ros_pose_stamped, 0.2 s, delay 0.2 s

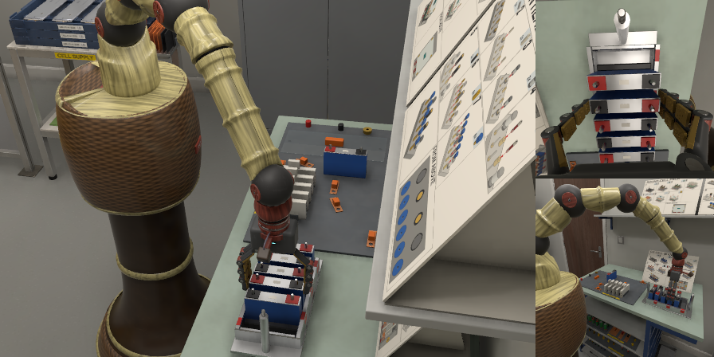R 515 -538 86, -1 0 -100, -100 6 1, 119. Base. Camera 707 -1544 1136, -16 79 -59, 99 16 -4
pose: {position: {x: 0.5145, y: -0.5384, z: 0.0859}, orientation: {x: 0.687, y: -0.726, z: -0.004, w: 0.001}}
gripper: {position: 0.1194}
base: {forward: 0.0000, left: 0.0000, turn_left: 0.000}

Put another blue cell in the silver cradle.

pose: {position: {x: 0.5148, y: -0.5384, z: 0.0792}, orientation: {x: 0.687, y: -0.726, z: -0.003, w: 0.001}}
gripper: {position: 0.1090}
